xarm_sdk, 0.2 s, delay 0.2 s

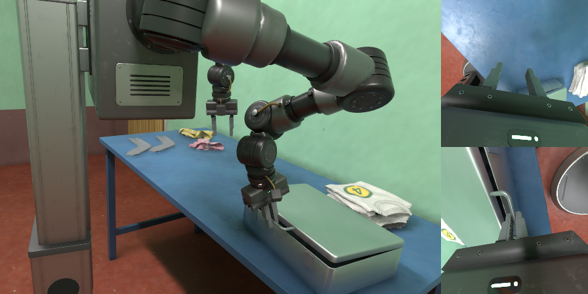R 381 -112 113, 34 2 -94, -94 -7 -34, 8. L 424 331 233, 14 3 -99, 87 -48 11, 50. Base. Camera -77 -765 541, 39 87 -29, 92 -39 8
right.set_servo_cartesian([381.4, -111.9, 113.3, -160.1, -0.2, -86.0])
right.set_gripper_position(59)
left.set_servo_cartesian([424.3, 330.8, 233.3, 173.7, -5.1, 62.0])
left.set_gripper_position(386)
base.move(0.0, 0.0, 0.0)

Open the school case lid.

right.set_servo_cartesian([382.0, -111.8, 124.6, -160.1, -0.2, -86.3])
right.set_gripper_position(46)
left.set_servo_cartesian([424.0, 331.1, 233.3, 173.7, -5.1, 62.0])
base.move(-0.1, 0.0, 0.0)
